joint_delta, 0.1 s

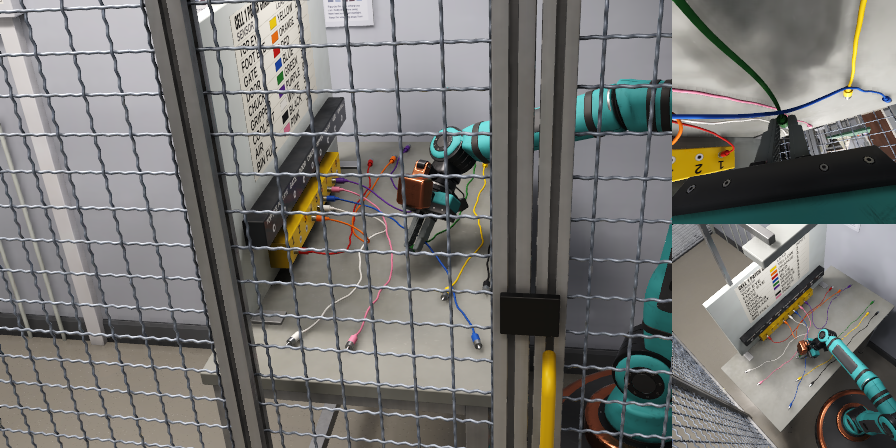R joints -3 -12 124 50 69 -99, 520 188 58, 7 72 -69, -99 11 1, 13. Camera -253 1452 901, 54 -70 -47, -82 -57 -9

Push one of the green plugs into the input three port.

R486496489508402602487
